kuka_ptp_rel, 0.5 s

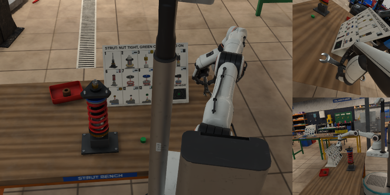R joints 9 72 35 -1 104 -140, 754 -8 771, -8 -7 -99, -7 100 -6, 4, tips 25 47 156, 26 81 157, 9 64 89, -14 61 79, -32 59 72. Torso joints 465. Base. Camera -739 114 1861, 77 9 -63, 14 -99 2

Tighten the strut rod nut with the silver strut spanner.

PTP_REL {A1 -0.96, A2 4.67, A3 -1.18, A4 2.50, A5 -4.60, A6 0.96}
GRIP(0.0)
